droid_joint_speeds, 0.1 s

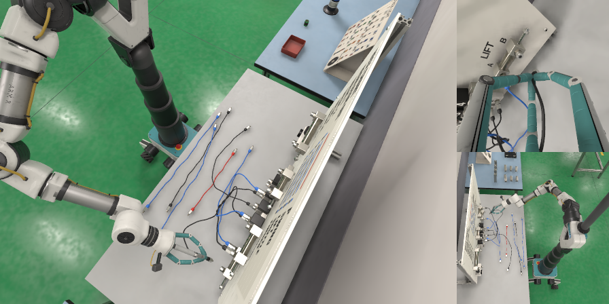R joints 27 65 -64 85 24 -7 -134, 656 -446 115, 75 21 -63, -61 -16 -78, 1, tips 0 -7 198, 6 4 199, -6 1 198. Torso joints 527. Base. Camera 709 -396 1038, -22 33 -92, 81 59 2

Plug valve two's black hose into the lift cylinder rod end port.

[-0.76, -0.41, 1.00, 0.09, -0.74, -0.65, 0.49, 0.89, 0.000, 0.000, 0.000, 0.000, 0.000, 0.000, 0.000, 0.000, 0.000, 0.000, 0.000, 0.000, 0.00]
